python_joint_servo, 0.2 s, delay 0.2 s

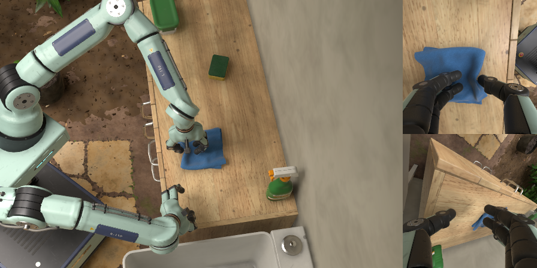R joints -33 84 -18 40 -115 -77 56, 646 297 882, -20 59 -78, -87 27 42, 60, tips 0 -42 176, 15 40 178, -15 40 178. L joints 66 46 58 106 -93 72 51, 530 476 860, 4 4 -100, -71 -71 -5, 32, tips 0 28 177, 15 -27 178, -15 -26 178. Torso joints 527. Camera 1002 -119 2509, -25 36 -90, 81 59 1
right.servo_j([-0.573, 1.469, -0.322, 0.707, -2.006, -1.344, 0.983])
right.gripper.move(0.060)
right.move_thumb(0.000, -0.042, 0.176)
right.move_index(0.015, 0.040, 0.178)
right.move_middle(-0.015, 0.040, 0.178)
left.servo_j([1.155, 0.809, 1.009, 1.849, -1.626, 1.262, 0.889])
left.gripper.move(0.032)
left.move_thumb(0.000, 0.028, 0.177)
left.move_index(0.015, -0.027, 0.178)
left.move_middle(-0.015, -0.026, 0.178)
torso.move(0.527)

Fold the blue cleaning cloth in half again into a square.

right.move_middle(-0.015, 0.041, 0.178)
left.servo_j([1.146, 0.824, 1.002, 1.804, -1.600, 1.283, 0.836])
left.gripper.move(0.041)
left.move_thumb(0.000, 0.034, 0.177)
left.move_index(0.015, -0.032, 0.178)
left.move_middle(-0.015, -0.032, 0.178)
